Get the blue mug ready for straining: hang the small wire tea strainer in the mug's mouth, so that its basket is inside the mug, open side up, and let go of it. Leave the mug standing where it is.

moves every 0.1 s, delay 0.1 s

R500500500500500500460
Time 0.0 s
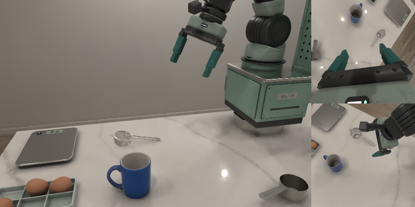C523 R523540411462592491421473555094e581433467

R498505504500502501460
R495513509501505502460
R491522516501508503460
R488530521501510504472
R486535524501512504500
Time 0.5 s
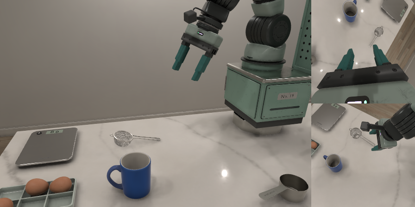C523 R520549417458591497429469563045e576435463

R485536523500512505500
R485536523498512505500
R485535522496512505500
R484536522494512505500
R484537521492512504500e461523497
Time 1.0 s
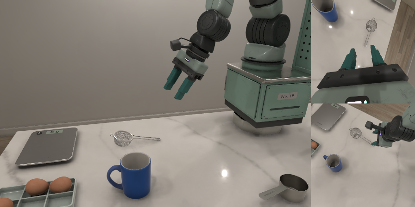C523 R512569429450587503447467578045e564444453

R484536518490511504500e454526509
R483537517489511504500e450531516
R482537514487511503500
R480538512485512502500
R482534509485511501500
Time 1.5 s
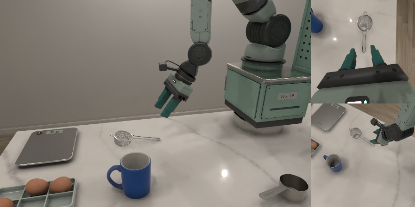C523 R502589438446584496467483593045e538461462

R483530506487509501500
R485524503489507501500
R489518500491505501500
R493510499495503500500
R497504499498501500500
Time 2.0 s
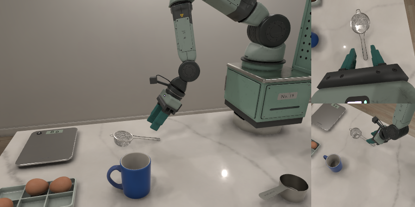C523 R496600439444582488478500598045e526475473

hold
hold
R499501500
R492511499
R485521497
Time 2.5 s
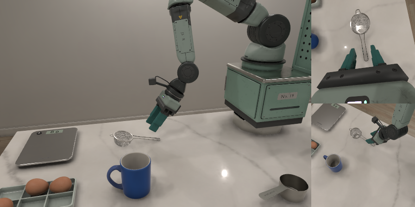C523 R494602439444582487478500598045e525477474

R482524496
R484522497
R488517498
R493510499
R497505499
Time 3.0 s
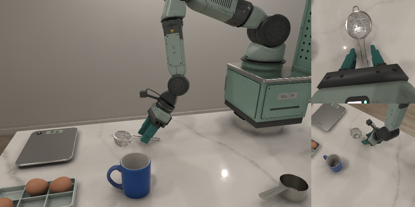C523 R487612438444582487478500598045e520487472

hold
hold
R499499500500500500460
R499500500500500500460
R500500501500500500460
R501500501500500500465
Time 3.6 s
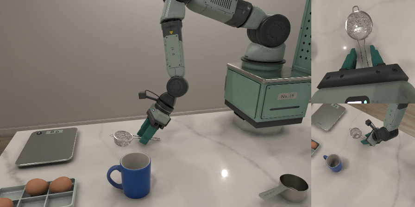C523 R487613437444582487478500598028e520487472

R500500500
hold
hold
hold
R500491500
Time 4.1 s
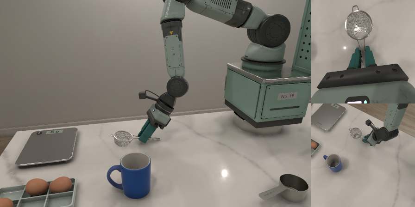C523 R487613438444582487478500598017e520488472

R500482499
R501472495501495499500
R503465491502490497500
R504459484503487496500e524458498
R506459477503485495500e526461496
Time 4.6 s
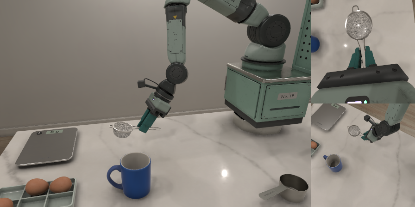C523 R488597434448584483467499594017e528472472

R507461469502484495500e528464485
R508465463502483495500
R509474459503483495500
R509480455503484495500
R510486452503484495500
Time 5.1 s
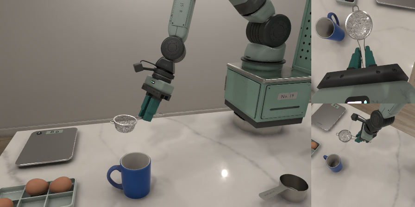C523 R492581414463589474440499580017e543458457

R511491451503484496500
R510498456503486496500
R509503463502488497500
R506505472501490498500
R504506482501493498500
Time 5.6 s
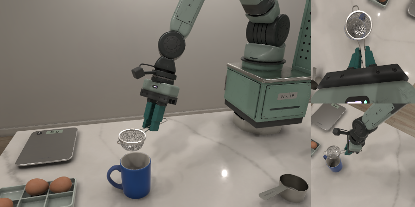C523 R497580393476593471422500563017e551460438

R502504489
hold
R500500500
hold
R500501500
R500509500499500499500
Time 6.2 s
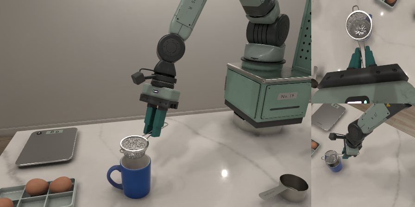C523 R497581390478593470420501561017e551462436

R501518500499500498500
R501521500499500498500
R500520500499500499500
R499515500
R500511499
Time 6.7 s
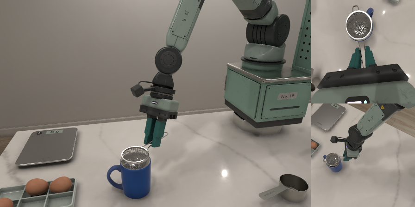C523 R497591390480593469420504561017e544468437

R500508500
R500505500
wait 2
R500500500
hold
R500500500500500500528
hold
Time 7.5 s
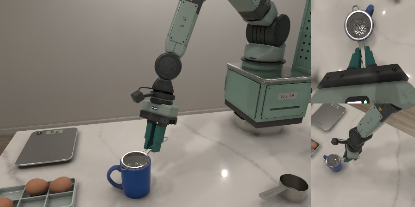C523 R497593390480593469421503561017e543470437

hold
hold
R501499500
R502493502
R503484505
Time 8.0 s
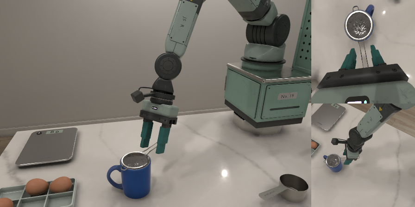C523 R498593390480593469421503561045e544469437

R504473507
R505467508
R504462507e521473510
R504462507e522475509
R503468505
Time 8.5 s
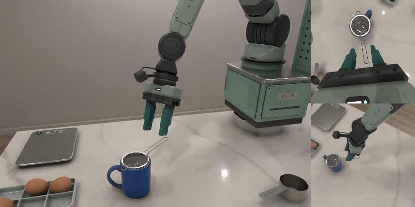C523 R500576394480593469420503561045e553456442

R502476502
R500487501
R500495500
hold
hold
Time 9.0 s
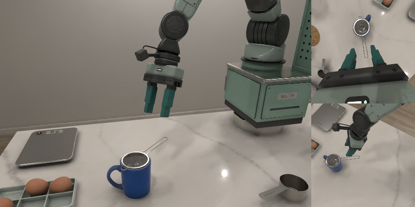C523 R501568395480593469421504561045e558452442

hold
hold
hold
hold
hold
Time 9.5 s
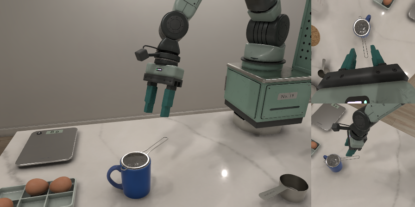C523 R500568395480593469421503561045e558452442

hold
hold
hold
hold
hold
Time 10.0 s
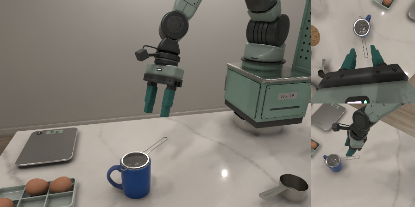C523 R500568395480593469421503561045e558452442

done
